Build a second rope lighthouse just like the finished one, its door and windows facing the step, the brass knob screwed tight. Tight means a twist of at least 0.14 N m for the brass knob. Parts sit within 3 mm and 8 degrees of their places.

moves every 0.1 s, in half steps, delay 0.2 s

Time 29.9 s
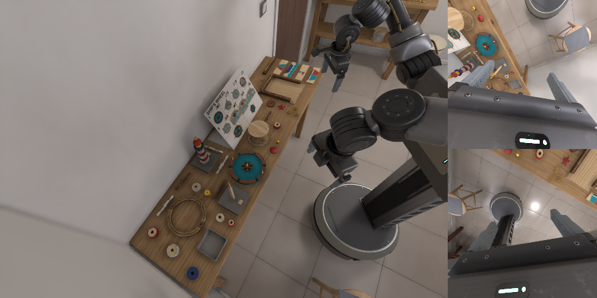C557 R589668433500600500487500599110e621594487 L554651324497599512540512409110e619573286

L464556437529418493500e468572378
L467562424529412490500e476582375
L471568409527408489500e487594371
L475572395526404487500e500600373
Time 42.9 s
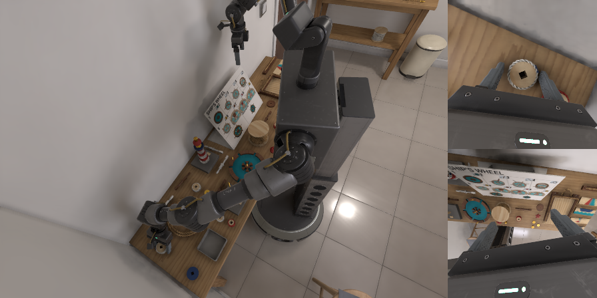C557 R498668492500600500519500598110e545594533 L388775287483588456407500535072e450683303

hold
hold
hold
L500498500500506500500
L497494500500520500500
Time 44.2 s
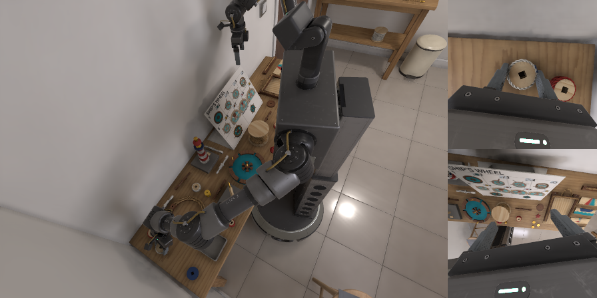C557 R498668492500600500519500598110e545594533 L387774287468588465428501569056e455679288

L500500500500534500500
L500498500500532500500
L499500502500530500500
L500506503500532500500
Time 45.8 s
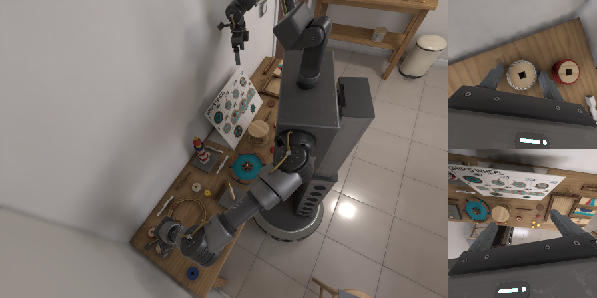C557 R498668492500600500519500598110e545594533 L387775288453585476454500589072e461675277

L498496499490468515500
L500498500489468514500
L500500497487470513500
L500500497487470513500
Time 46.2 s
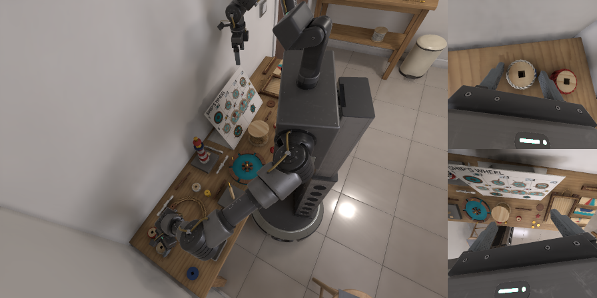C557 R498668492500600500519500598110e545594533 L387774287452578460435500576072e459679281

L500500497488472511500
L501500498491478508500
L503500500493486505500
hold
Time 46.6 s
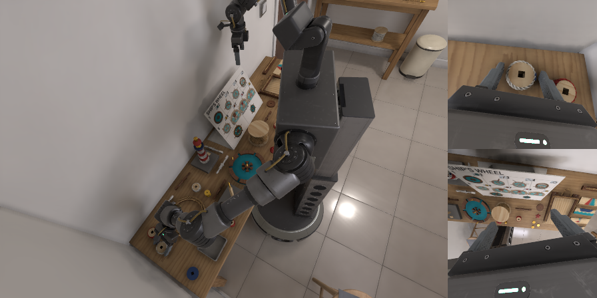C557 R498668492500600500519500598110e545594533 L387774287456570444421499562072e456685290

L501500498498498499500
hold
hold
L500502503
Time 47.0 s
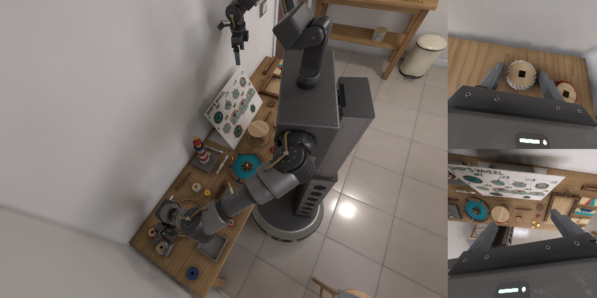C557 R498668492500600500519500598110e545594533 L387774287458568440419500558072e455687294

L502504504500500500474
hold
L502502501
hold
hold
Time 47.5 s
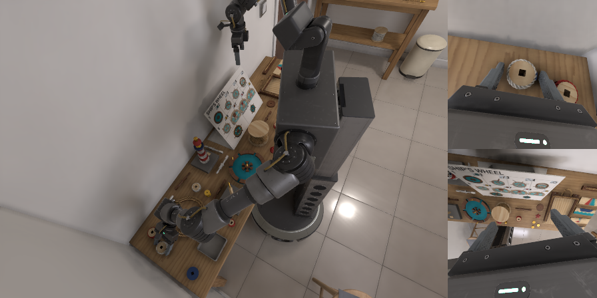C557 R498668492500600500519500598110e545594533 L388775287458568440419500558072e455687295

hold
L500498500
L502488501502502501500
L505476504502506501500
L511472506500514500500
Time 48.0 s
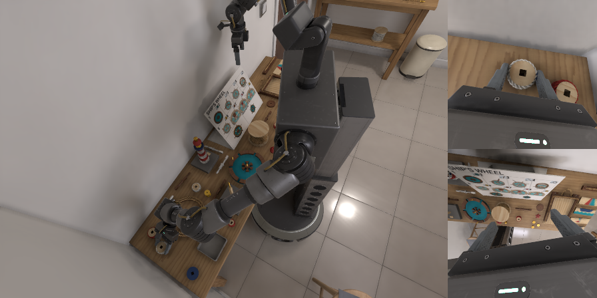C557 R498668492500600500519500598110e545594533 L388775287458568440419500558056e455687295

L518472510500520500500
L526472513500528500500e514464447
L529470516500534500500
L532468518500538500500
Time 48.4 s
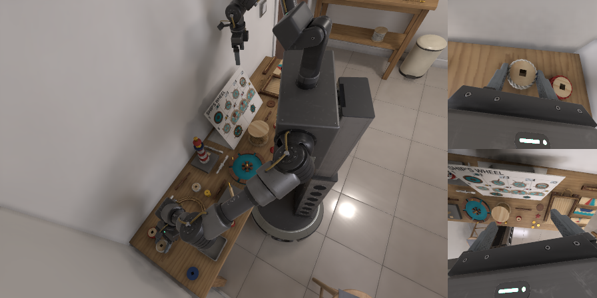C557 R498668492500600500519500598110e545594533 L390769289452568445424500565056e457683287

L533466519500538500500
L535468521500540500500
L534470522500540500500
L536470522500540500500
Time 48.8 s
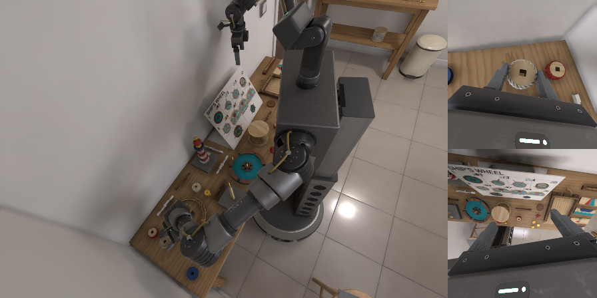C557 R498668492500600500519500598110e545594533 L395764292441568456441500580056e462674275

L536472522502540501500
L536474522502540501500
L535474521500540500500e557486446
L534472522500540500500e563492445
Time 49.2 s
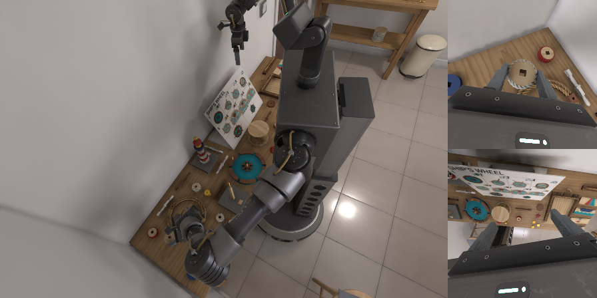C557 R498668492500600500519500598110e545594533 L404757297431568477468500595056e470666263

L534472522502542501500e566494448
L532472524502542501500e557492459
L531474522502540501500
L532474524500540500500
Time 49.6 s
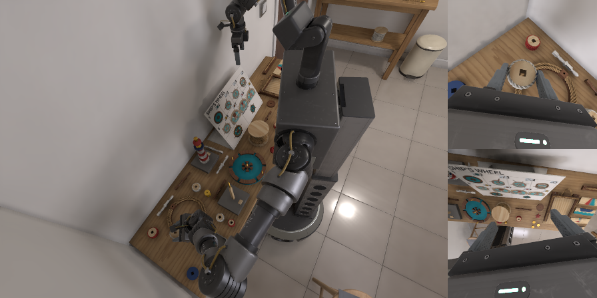C557 R498668492500600500519500598110e545594533 L411752302427568497496500600056e481663253

L534474522500540500500
L535474523500540500500
L538474523500540500500
L538474523500540500500
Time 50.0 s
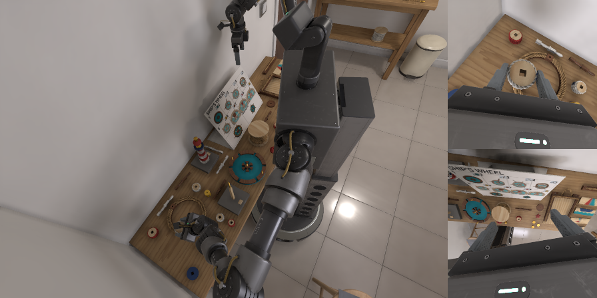C557 R498668492500600500519500598110e545594533 L418746307429568518524500597056e491660246

L539474522501540498500
L536474522501540498500
L536474522502540501500
L538476523500540500500
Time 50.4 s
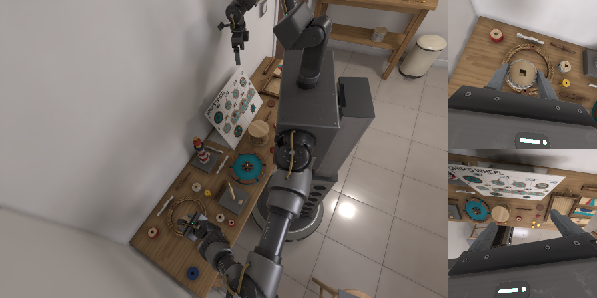C557 R498668492500600500519500598110e545594533 L426741311437568537551500586056e500657242

L538476520500540500500
L538474520501540498500
L539474519501540498500
L538474520500540500500
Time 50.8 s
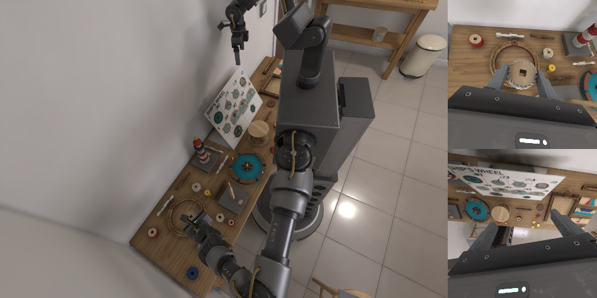C557 R498668492500600500519500598110e545594533 L433736316450568553573500568056e505655240

L538476520500540500500
L536474522500540500500
L536474522500540500500
L538476523500540500500
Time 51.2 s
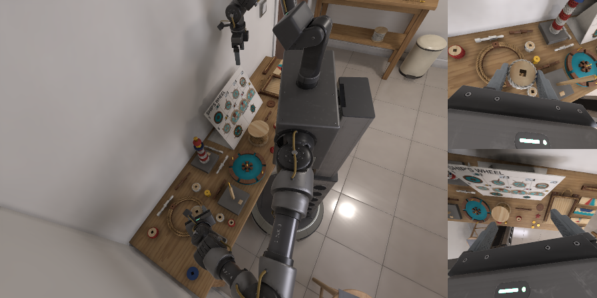C557 R498668492500600500519500598110e545594533 L440731319465568564588500548056e508654239

L536476522501540498500
L538476520500540497500
L538476520498540499500
L538478520500540500500
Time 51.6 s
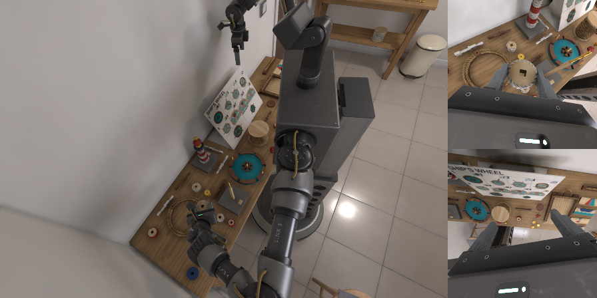C557 R498668492500600500519500598110e545594533 L449725325486568572598500518056e506653240

L538478520500540500500
L538476520500540500500e464486512
L539476519500540500500
L539476519500540500500
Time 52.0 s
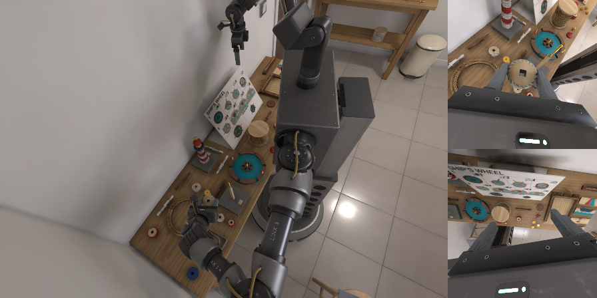C557 R498668492500600500519500598110e545594533 L457721329507568573599500490056e500652242

L539476519500540500500
L533478517500536500500
L527482514500528497500
L520488511500520497500
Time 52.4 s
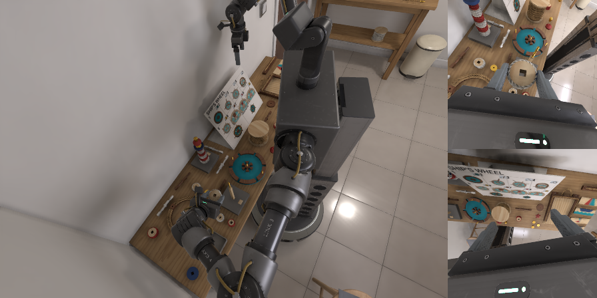C557 R498668492500600500519500598110e545594533 L465716333527568568593501462056e493649245

L515490507500514500500
L507494503500508500500
hold
hold
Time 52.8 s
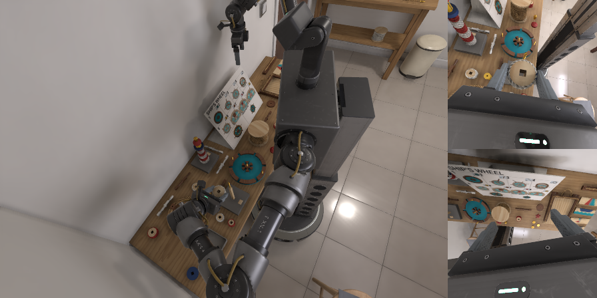C557 R498668492500600500519500598110e545594533 L469713335538568563586500449056e487647248

hold
L510502516
L522502533
L530500545
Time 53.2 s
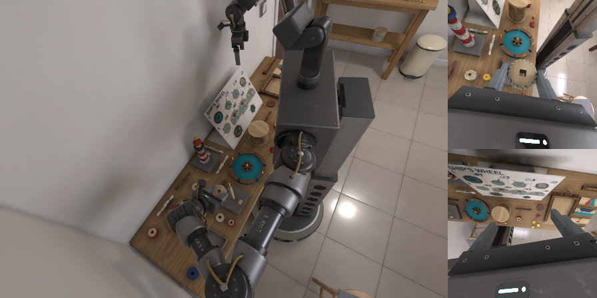C557 R498668492500600500519500598110e545594533 L469713335539568562585499447056e487647248

L532498549502500501500
L530502545
L525504536
L515508523500498500500
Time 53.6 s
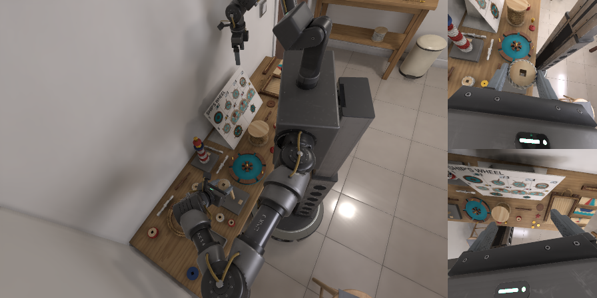C557 R498668492500600500519500598110e545594533 L474713342539568562585500447056e484648250

L507514511e494502508
L503520503e493500502
L500522500
L500528500
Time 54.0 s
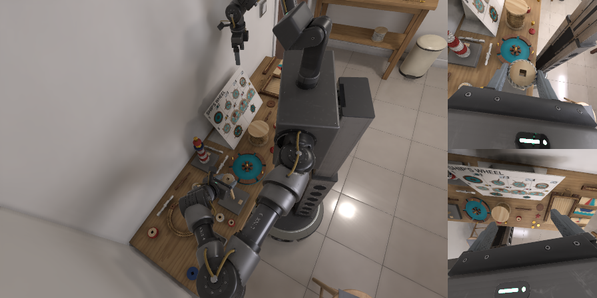C557 R498668492500600500519500598110e545594533 L478715349539568562585500447056e481649252

L500536500
L500546500
L500550500
L498544499
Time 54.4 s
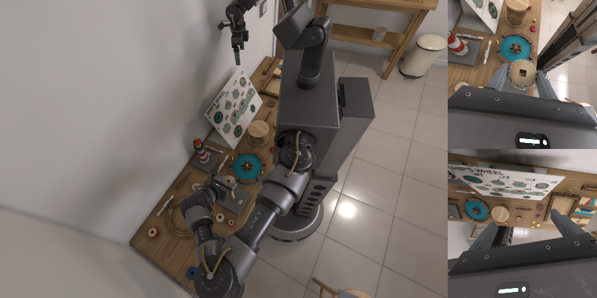C557 R498668492500600500519500598110e545594533 L478720349538568562585500448056e480651253

L500532500
L501526498
L501528498
L503544500
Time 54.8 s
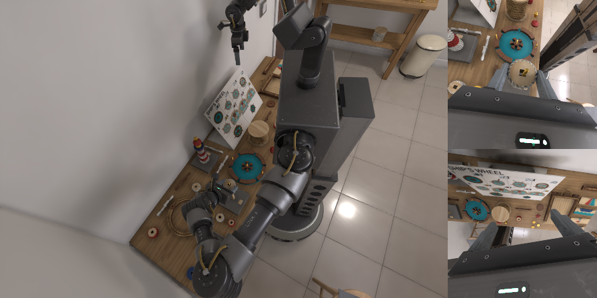C557 R498668492500600500519500598110e545594533 L478729349539568562585500447056e478655254

L502560504
L500568503
L502580501e478534524
L502586501
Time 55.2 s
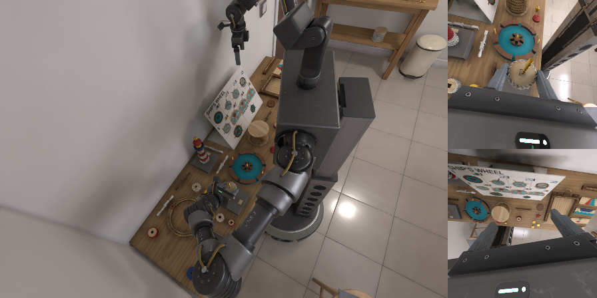C557 R498668492500600500519500598110e545594533 L478738348539568562585500448056e476659256

L502588501
L500582503
L500570503
L500550503
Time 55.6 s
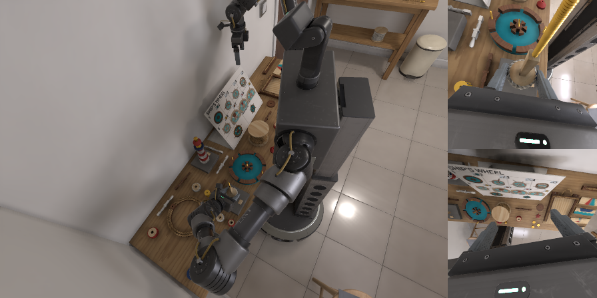C557 R498668492500600500519500598110e545594533 L478755348539568562585500447056e473667260

L502534501
L502522501
L500518503
hold
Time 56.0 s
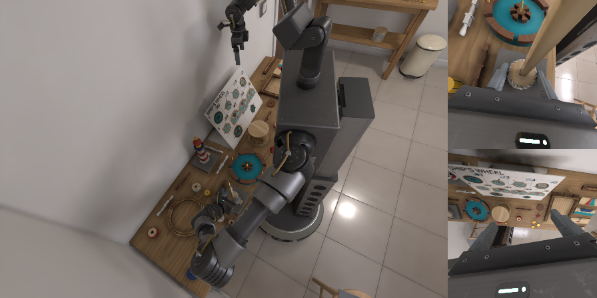C557 R498668492500600500519500598110e545594533 L478765348539568562585500447056e471673264

hold
hold
hold
L500500500500500500500
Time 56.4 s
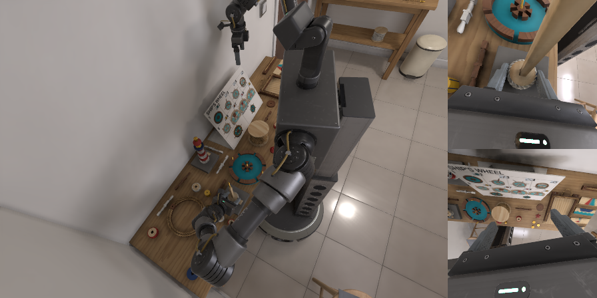C557 R498668492500600500519500598110e545594533 L478768348539568563585500447056e471674265

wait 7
L500500500500500500516
hold
hold
hold
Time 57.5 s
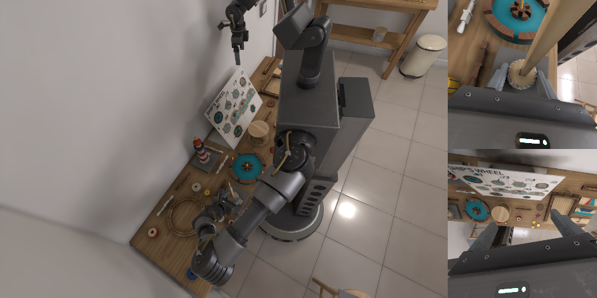C557 R498668492500600500519500598110e545594533 L478768348539567563585500448058e471674265

L501498496
L493490489499500502500
L485476480
L478460467500498500500
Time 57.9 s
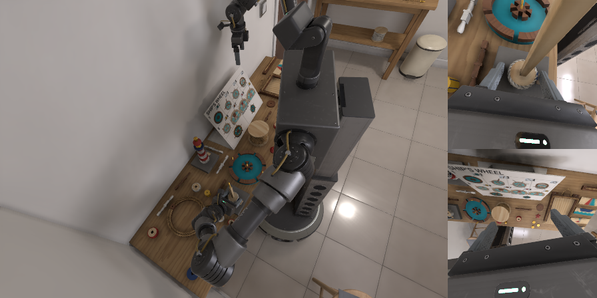C557 R498668492500600500519500598110e545594533 L478767348539568563585500448072e471674264

L472444459500494500503
L467428455500488500500
L464418455500482500500
L463416460500476500497
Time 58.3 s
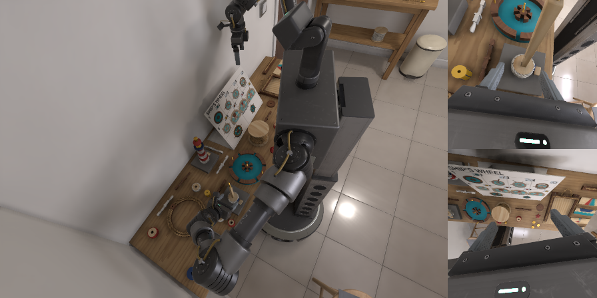C557 R498668492500600500519500598110e545594533 L473758341536568563587500450072e474668259

L462416464500472500494
L462416467500468500500
L464418471501466498500
L471428476501470498500
